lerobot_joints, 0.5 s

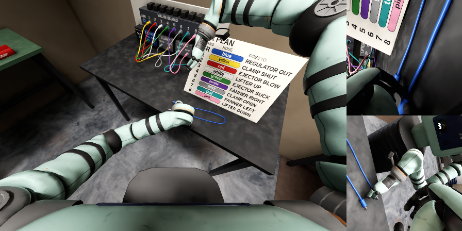R joints 112 34 -116 50 -44 104 -2, 564 -67 208, 23 38 -90, -94 32 -10, 14, tips 14 21 90, 14 58 92, 5 36 62. L joints 47 10 -57 97 35 -124 82, 472 0 0, 18 44 -88, -95 30 -5, 3, tips 15 -27 90, 16 -48 91, 5 -38 53. Torso joints 258. Base. Head 0 52. Camera 124 -1 519, 52 0 -85, 0 -100 0
{"right_j1.pos": 112.3, "right_j2.pos": 34.2, "right_j3.pos": -115.9, "right_j4.pos": 49.6, "right_j5.pos": -43.8, "right_j6.pos": 103.9, "right_j7.pos": -2.5, "right_grip.pos": 17, "right_thumb_x.pos": 14.0, "right_thumb_y.pos": 20.8, "right_thumb_z.pos": 90.2, "right_index_x.pos": 14.1, "right_index_y.pos": 58.1, "right_index_z.pos": 91.5, "right_middle_x.pos": 5.5, "right_middle_y.pos": 36.3, "right_middle_z.pos": 62.1, "left_j1.pos": 47.2, "left_j2.pos": 9.5, "left_j3.pos": -57.2, "left_j4.pos": 96.8, "left_j5.pos": 35.2, "left_j6.pos": -124.0, "left_j7.pos": 82.0, "left_grip.pos": 4, "left_thumb_x.pos": 15.0, "left_thumb_y.pos": -26.9, "left_thumb_z.pos": 89.6, "left_index_x.pos": 15.9, "left_index_y.pos": -48.2, "left_index_z.pos": 91.2, "left_middle_x.pos": 5.5, "left_middle_y.pos": -37.6, "left_middle_z.pos": 53.2, "t1.pos": 257.7, "forward.pos": 0.0, "left.pos": 0.0, "turn_left.pos": 0.0, "pan.pos": 0.1, "tilt.pos": 52.0}

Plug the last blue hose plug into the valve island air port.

{"right_j1.pos": 112.4, "right_j2.pos": 34.3, "right_j3.pos": -115.9, "right_j4.pos": 49.7, "right_j5.pos": -43.8, "right_j6.pos": 103.9, "right_j7.pos": -2.4, "right_grip.pos": 17, "right_thumb_x.pos": 14.2, "right_thumb_y.pos": 19.9, "right_thumb_z.pos": 90.3, "right_index_x.pos": 14.1, "right_index_y.pos": 58.7, "right_index_z.pos": 91.4, "right_middle_x.pos": 5.5, "right_middle_y.pos": 36.3, "right_middle_z.pos": 62.2, "left_j1.pos": 46.8, "left_j2.pos": 6.3, "left_j3.pos": -56.7, "left_j4.pos": 97.2, "left_j5.pos": 33.8, "left_j6.pos": -133.2, "left_j7.pos": 81.8, "left_grip.pos": 0, "left_thumb_x.pos": 15.8, "left_thumb_y.pos": -34.4, "left_thumb_z.pos": 86.6, "left_index_x.pos": 17.3, "left_index_y.pos": -41.3, "left_index_z.pos": 87.4, "left_middle_x.pos": 5.5, "left_middle_y.pos": -37.7, "left_middle_z.pos": 53.0, "t1.pos": 257.6, "forward.pos": 0.0, "left.pos": 0.0, "turn_left.pos": 0.0, "pan.pos": 0.1, "tilt.pos": 52.0}
